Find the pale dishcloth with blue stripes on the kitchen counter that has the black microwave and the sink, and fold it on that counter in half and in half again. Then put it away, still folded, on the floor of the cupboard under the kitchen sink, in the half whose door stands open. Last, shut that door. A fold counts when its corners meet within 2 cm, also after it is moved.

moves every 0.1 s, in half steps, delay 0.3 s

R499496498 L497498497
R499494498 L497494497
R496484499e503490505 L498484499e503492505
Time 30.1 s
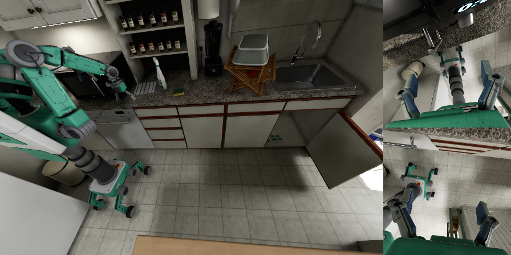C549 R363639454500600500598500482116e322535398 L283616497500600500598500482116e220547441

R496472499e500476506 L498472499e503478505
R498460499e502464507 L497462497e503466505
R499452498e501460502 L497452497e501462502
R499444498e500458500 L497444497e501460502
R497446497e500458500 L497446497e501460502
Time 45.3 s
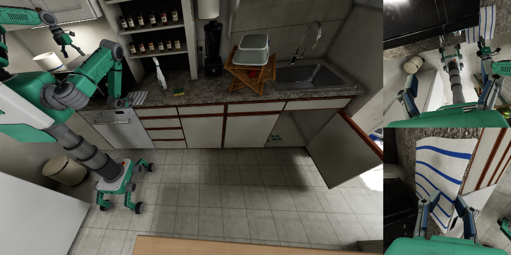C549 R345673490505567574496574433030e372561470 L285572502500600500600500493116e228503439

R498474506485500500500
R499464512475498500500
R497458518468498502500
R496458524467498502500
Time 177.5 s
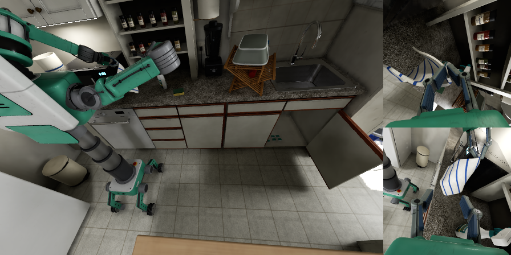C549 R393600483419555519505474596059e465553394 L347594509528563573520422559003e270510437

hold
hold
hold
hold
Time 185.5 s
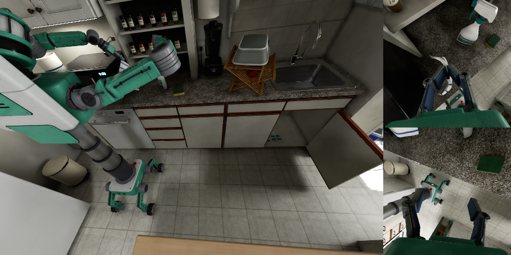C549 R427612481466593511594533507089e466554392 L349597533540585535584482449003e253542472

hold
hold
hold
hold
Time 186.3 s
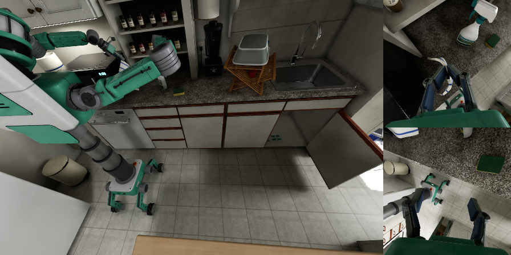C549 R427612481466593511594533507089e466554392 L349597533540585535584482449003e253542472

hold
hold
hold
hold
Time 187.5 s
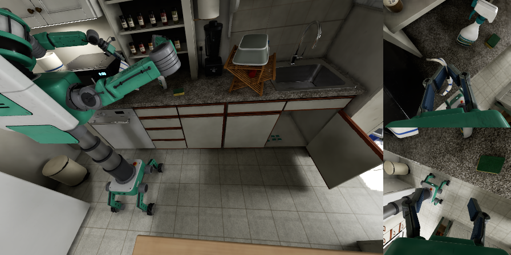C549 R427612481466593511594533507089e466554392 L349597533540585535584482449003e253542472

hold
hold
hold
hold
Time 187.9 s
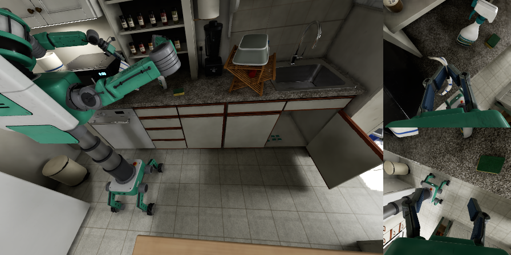C549 R427612481466593511594533507089e466554392 L349597533540585535584482449003e253542472

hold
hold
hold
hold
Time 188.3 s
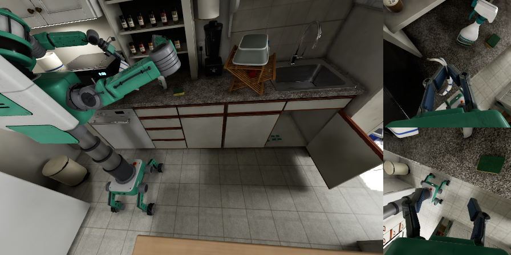C549 R427612481466593511594533507089e466554392 L349597533540585535584482449003e253542472

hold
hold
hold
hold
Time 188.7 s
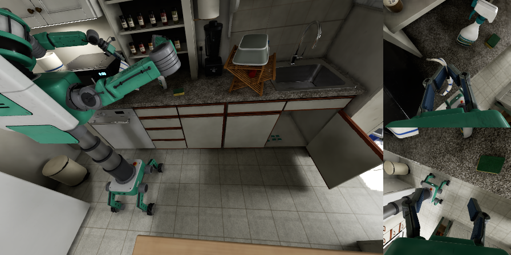C549 R427612481466593511594533507089e466554392 L349597533540585535584482449003e253542472

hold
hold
R499498498498508499503e503510505 L498504501
R498500499497518497504e505518503 L500514508
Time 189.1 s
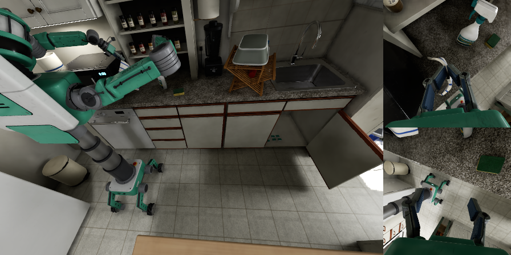C549 R427612481466593511594533507089e466554392 L349597533540585535584482449003e253542472

R500502500495526497500 L503526513502502501500
R501504502493532496503 L503532511
R501504502493534496500 L509532496504508499500
R499502502493534496500 L515526481508514500500
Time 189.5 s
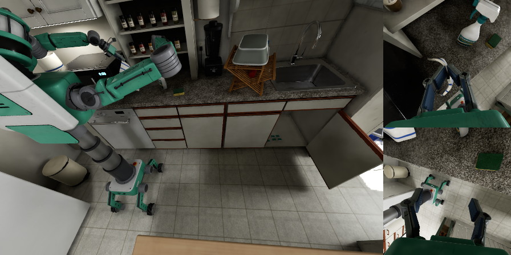C549 R427612481468594513595532498093e466556393 L349599534540585535584482449003e253544473

R500502500493536496500 L521522466511518499500
R500504500493536496504 L525520459511518499500
R502504501491534496500 L526522457508518500500
R501504502491534496500e492482516 L526524457508520500500
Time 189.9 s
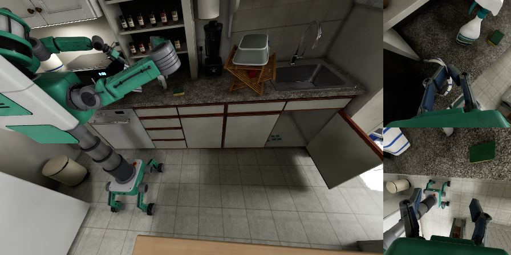C549 R428614482474596514592529473095e466553393 L353606533542584535580484442003e255548474

R501504502493534496500 L526528457510520501500
R499504502493534496505 L526530455511520499500
R500502500493534496500 L527532453511520499500
R500502500493536496500 L526534455511520499500
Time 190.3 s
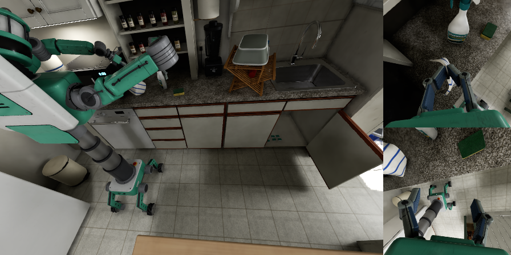C549 R428615483481597514582524448099e464549395 L359612525547581535571488431003e256548474

R502502501493536496500 L526538457511520499500
R501504502491534496504e486482523 L526538457511520499500e533512494
R501504502491534496500 L526538457511518499500e535510493
R502504501493534496500 L525538459511518499500
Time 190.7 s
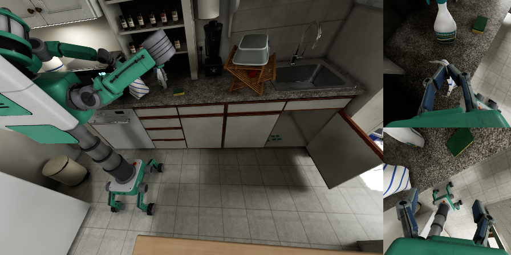C549 R429617484487598513567518428104e461544398 L365620516552578534561494421003e259549473

R500502500493534496500 L525538459511518499500
R500504500493536496504 L523540459510518501500
R499504502493536496500 L523540459511516499500
R501504502493534496500e482488528 L523540459511516499500
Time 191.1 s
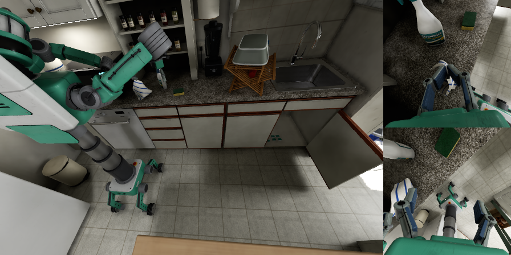C549 R430618485492599509546512412108e458539402 L371629508557575532549500413003e264550472

R501504502491534496500 L523540459511516499500
R500502500491534496504 L523542459511516499500
R498502499495528497500 L523542460511516499500
R500500500497520497500 L523542460511518499500
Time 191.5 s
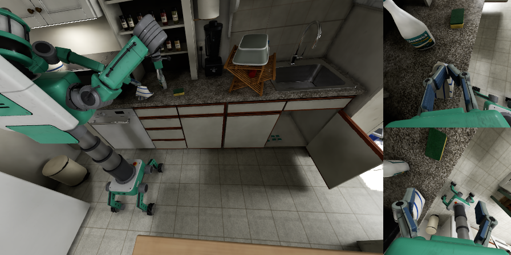C549 R431620486497600504522505403112e454534406 L377638499561573531538507408003e270554471

R501498498499512498500 L523540460511516497500
Re502508507 L523542460511516497500e516560502
R497496497500500500500 L522538464509514498500e519556499
L519536468509514498500
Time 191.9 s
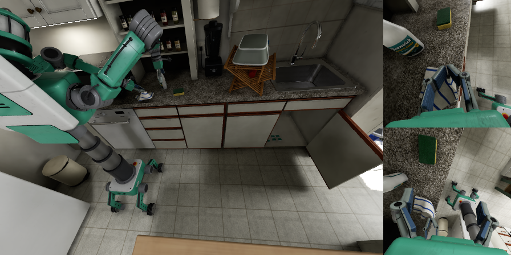C549 R431621486500600500504500400116e450531410 L383647492566570528527514405003e274562471

L516534469509512498500
L516534471509512498500
Re501502504 L516534471507512498500e514552493
L516534471507512498500e510562494
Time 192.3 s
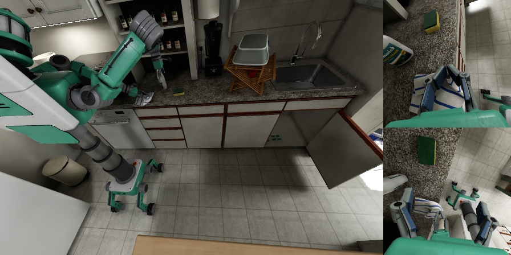C549 R431621486500600500503500400116e450532410 L388656485569567526517520403003e277574472

L512528476507508498500e510552492
L506520483506506500500e513532491
L503508488e510514492
Le510502494
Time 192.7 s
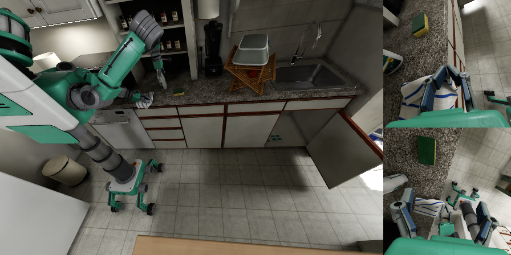C549 R431621486500600500503500400116e450532411 L392664479572565524510524403003e278585471

hold
hold
hold
hold
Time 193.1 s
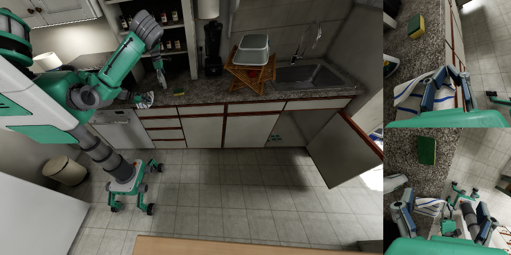C549 R431621486500600500503500400116e450531411 L393666478573564524508526404003e279589470

hold
hold
hold
hold
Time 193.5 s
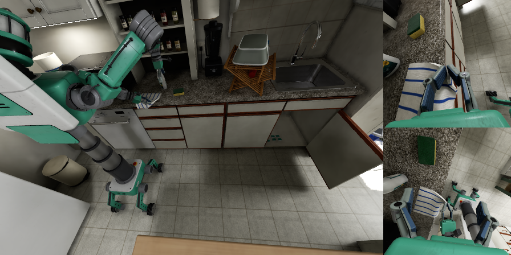C549 R431621486500600500503500400116e450531411 L393666477573564524508526404003e279589471

hold
hold
hold
L501500496506506500500
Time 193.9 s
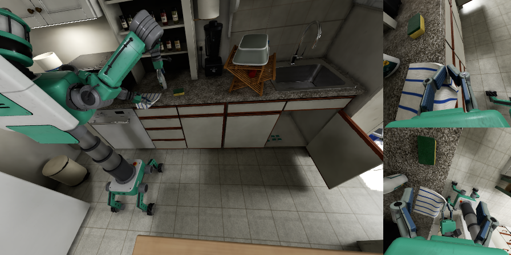C549 R431621486500600500503500400116e450531411 L393666478573565524508526404003e279589471

L506504493513512499500e510512492
L513506491516516500500e511524490
L515508491520518501500e516522488
L517508492525520500500e522516485
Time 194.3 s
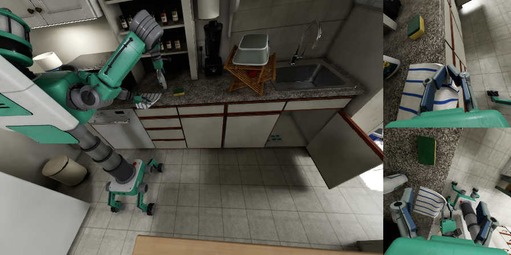C549 R431621486500600500503500400116e450531411 L393667477573564523505529404003e279589470

L517508492525522500500e522516485
L517508490525522500500e516524486
L514508493523520500500e509534488
L512508493518518501500e507532487
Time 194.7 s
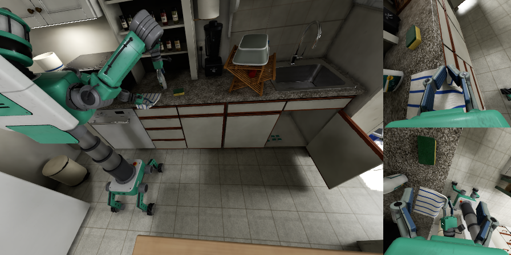C549 R431621486500600500503500400116e450531411 L397669476576561523492543410003e281593469

L508504494515514500500e509526490
L503500495e508514492
L499498496504502499500e508506494
Le507500496
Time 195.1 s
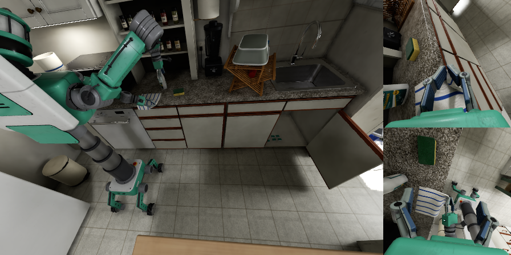C549 R431621486500600500503500400116e450531411 L400672475579558521481555418003e282599467

hold
hold
hold
hold
